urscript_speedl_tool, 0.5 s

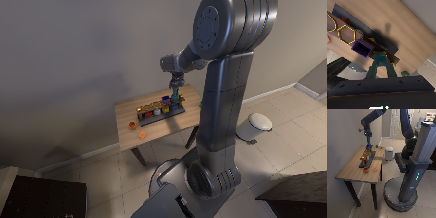R 81 514 533, 0 100 0, 49 0 87, 25. Base. Head 54 52. Camera 1519, 0 79 61, 100 0 0

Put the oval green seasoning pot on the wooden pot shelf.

speedl(in_tool([-0.121, 0.095, 0.003, 0.00, 0.01, 1.10]), a=5)
rq_move(125)
set_base([0.000, 0.000, 0.000])
set_head([0.00, 0.00])
